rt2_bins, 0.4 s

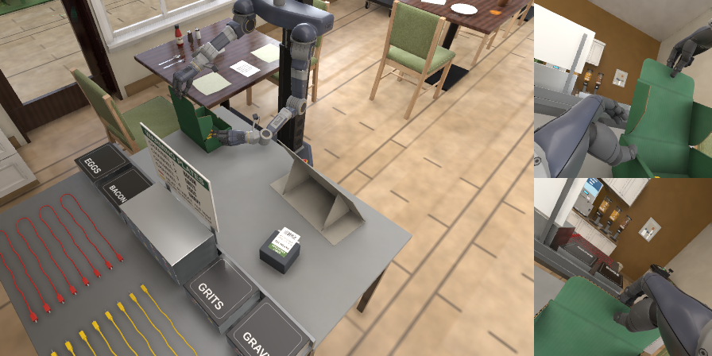R 667 -15 1078, 42 -3 -91, 90 -6 42, 3, tips 15 36 125, 25 55 127, 7 54 126, -10 40 66, -21 39 60. L 596 130 889, 45 -86 -25, -77 -22 -60, 45, tips 17 -17 125, 24 -77 126, 7 -77 126, -10 -40 66, -21 -39 60. Base. Camera 1352 1228 2035, -47 -47 -75, -71 71 0

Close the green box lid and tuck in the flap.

0 128 128 128 128 127 128 255 132 155 112 125 116 121 126 117 120 128 128 126 129 128 126 128 128 128 128 128 128 100 127 128 127 128 128 128 128 128 128 128 128 128 128 128 128 128 128 128
